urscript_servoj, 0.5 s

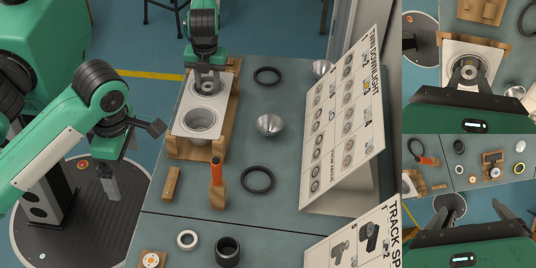R joints 116 75 -84 115 -69 115 -135, 432 -407 1119, 0 0 -100, 0 -100 0, 110. L joints 80 32 -80 115 -96 98 -8, 489 85 893, 0 0 -100, 100 -1 0, 39. Torso joints 549. Base. Camera 738 -957 1868, -18 65 -74, 98 19 -6
servoj([2.0244, 1.3013, -1.4576, 2.0066, -1.2041, 2.0064, -2.3480]) # right
rq_move(0) # right
servoj([1.4037, 0.5624, -1.3947, 2.0129, -1.6690, 1.7085, -0.1478]) # left
rq_move(166) # left
set_torso([0.549])
set_base([0.000, 0.000, 0.0000])

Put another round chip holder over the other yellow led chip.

servoj([1.3705, 0.5648, -1.4145, 2.0038, -1.7021, 1.6818, -0.1518]) # left
rq_move(171) # left
set_base([0.000, 0.000, -0.0002])
